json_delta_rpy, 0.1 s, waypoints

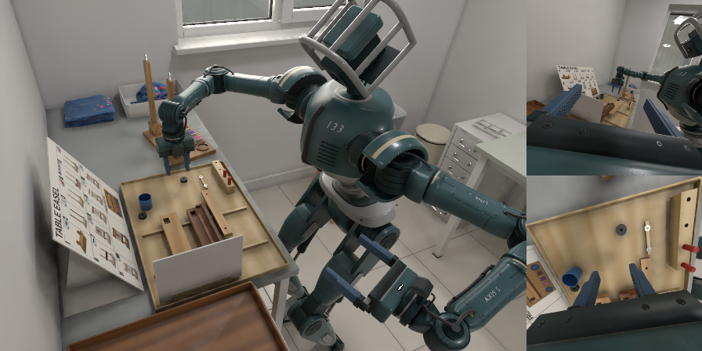R 458 -269 112, -1 0 -100, -100 3 1, 52. L 302 380 303, 34 -93 14, -94 -35 0, 110. Base. Camera 705 732 876, -39 -69 -61, -89 45 6

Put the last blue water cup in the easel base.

{"right": {"position": {"x": 25.6, "y": 5.3, "z": -1.0}, "rotation": {"roll": -0.1, "pitch": -0.5, "yaw": 4.3}}, "left": {"position": {"x": 0.2, "y": -0.1, "z": -0.1}, "rotation": {"roll": 0.0, "pitch": 0.0, "yaw": -0.5}}, "base": {"forward": -0.4, "left": -0.2, "turn_left": 0.0}}
